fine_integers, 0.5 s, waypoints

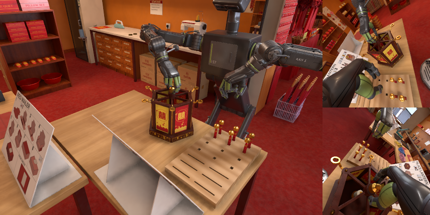R 472 -54 208, 0 -1 -100, 22 98 -1, 44, tips 15 17 124, 23 77 125, 6 76 125, -10 40 66, -22 38 59. L 400 217 237, 0 1 -100, -49 87 1, 24, tips 15 -27 124, 24 -67 125, 6 -66 126, -10 -40 66, -22 -39 60. Base. Camera 1169 530 626, -63 -59 -50, -68 73 0
47192,-5395,20821,3418,31199,-163,4424,1526,1713,12392,2340,7659,12534,626,7614,12547,-992,4033,6579,-2158,3847,5921,39961,21733,23719,-7999,30358,192,2402,1492,-2737,12417,2375,-6662,12508,623,-6615,12565,-972,-4030,6574,-2164,-3929,5959,0,0,0

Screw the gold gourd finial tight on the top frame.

47240,-5241,20835,-11703,29180,-89,4454,1543,1720,12394,2348,7708,12531,577,7718,12552,-993,4033,6592,-2134,3850,5926,39976,21752,23710,-7999,30362,207,2433,1496,-2724,12361,2379,-6668,12507,626,-6611,12568,-974,-4030,6496,-2149,-3930,5966,5,-8,-1
